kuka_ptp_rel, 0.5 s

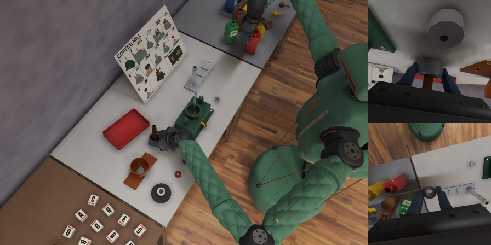R joints 116 67 -84 130 -62 106 -91, 509 -303 242, 0 0 -100, 38 93 0, 34. L joints 102 53 -108 110 58 -44 52, 874 203 22, 68 -27 -68, 38 93 0, 58. Torso joints 479. Camera 691 897 1384, 4 -51 -86, -99 -15 4

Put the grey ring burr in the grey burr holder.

R: GRIP(0.4)
L: PTP_REL {A1 0.79, A2 0.03, A3 0.53, A4 0.04, A5 1.43, A6 -0.71, A7 -0.87}
L: GRIP(47.5)
